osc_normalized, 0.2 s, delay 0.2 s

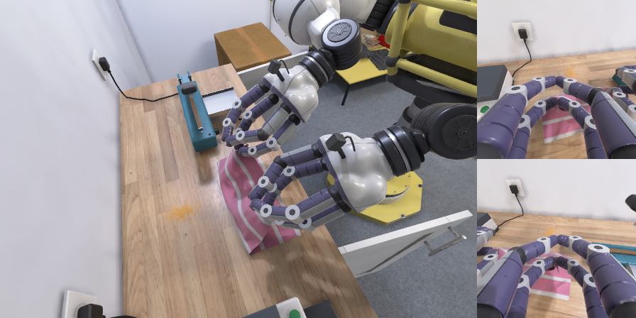R 918 -199 1000, 85 -18 -49, -21 -98 0, 0, tips 29 -6 235, 29 12 236, -29 11 235, -29 -14 236. L 987 -20 1002, 73 -47 -49, -54 -84 0, 0, tips 29 8 235, 29 -10 236, -29 -9 235, -29 15 236. Camera 1152 144 1469, -34 -51 -79, -76 64 -8

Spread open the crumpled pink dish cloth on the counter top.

[-0.096, 0.039, -0.146, 0.001, -0.007, 0.005, 1.00, 0.000, 0.000, 0.000, 0.000, 0.000, 0.000, 0.000, 0.000, 0.000, 0.000, 0.000, 0.000, -0.096, 0.037, -0.149, -0.010, 0.002, 0.015, 1.00, 0.000, 0.000, 0.000, 0.000, 0.000, 0.000, 0.000, 0.000, 0.000, 0.000, 0.000, 0.000]
